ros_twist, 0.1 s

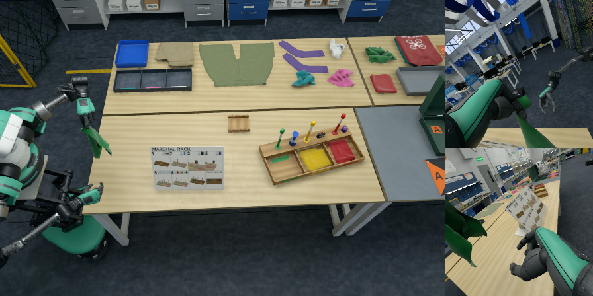R 447 -129 260, -11 83 -55, 99 12 -3, 20, tips 15 23 124, 15 71 125, 6 44 74, -10 40 66, -21 39 59. L 451 57 517, -5 -47 -88, -37 83 -42, 0, tips 8 -63 116, 22 -24 111, 6 -52 69, -10 -43 56, -22 -42 51. Base. Camera 1079 -851 1725, 2 53 -84, 100 -4 0

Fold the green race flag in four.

right_twist: {linear: {x: 0.047, y: 0.106, z: 0.097}, angular: {x: 0.30, y: 0.08, z: 0.20}}
right_gripper: {position: 0.017}
right_thumb: {thumb_x: 0.000, thumb_y: 0.026, thumb_z: -0.002}
right_index: {index_x: 0.000, index_y: -0.026, index_z: -0.002}
right_middle: {middle_x: 0.000, middle_y: 0.000, middle_z: -0.022}
right_ring: {ring_x: 0.000, ring_y: 0.000, ring_z: 0.000}
right_little: {little_x: 0.000, little_y: 0.000, little_z: 0.000}
left_twist: {linear: {x: 0.000, y: 0.000, z: 0.000}, angular: {x: 0.00, y: 0.00, z: 0.00}}
left_gripper: {position: 0.000}
left_thumb: {thumb_x: 0.000, thumb_y: 0.000, thumb_z: 0.000}
left_index: {index_x: 0.000, index_y: 0.000, index_z: 0.000}
left_middle: {middle_x: 0.000, middle_y: 0.000, middle_z: 0.000}
left_ring: {ring_x: 0.000, ring_y: 0.000, ring_z: 0.000}
left_little: {little_x: 0.000, little_y: 0.000, little_z: 0.000}
cmd_vel: {linear: {x: 0.000, y: 0.000}, angular: {z: 0.00}}
